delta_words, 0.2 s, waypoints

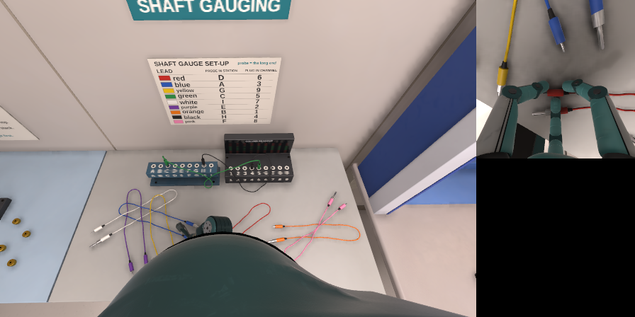R -125 851 163, 0 100 -1, 95 1 31, 28, tips 0 -22 153, 19 11 153, -19 11 152. Base. Camera 1728, 0 83 56, 100 0 0

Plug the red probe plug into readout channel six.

R down 5 tipaway 0 open 1t500500500i500500500m500500500 B500500500
